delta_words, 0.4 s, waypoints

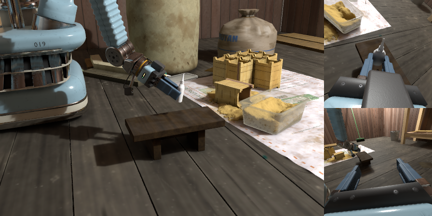R -550 180 767, 98 7 -21, -20 -12 -97, 94. L 35 302 882, 78 53 -33, -31 -13 -94, 28. Camera 468, -1 37 93, 100 4 0

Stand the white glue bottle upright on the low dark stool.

R right 0 tipaway 0 L left 24 down 22 near 35 tipaway 2 cw 16 tipright 11 close 3
